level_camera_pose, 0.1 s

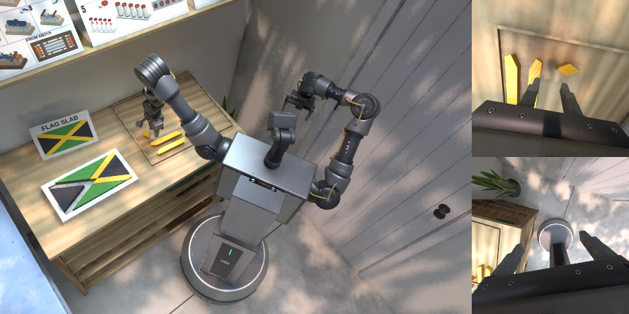R 517 1300 1095, 0 100 0, 93 0 -36, 110. L -146 1496 1044, -1 100 0, -55 0 83, 41. Base. Camera 1574, 15 84 53, 98 -17 0
R629825524500600500593500464110 L464874511499600500445500583041 B500500500

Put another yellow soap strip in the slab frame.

L474876511500600500442500581041
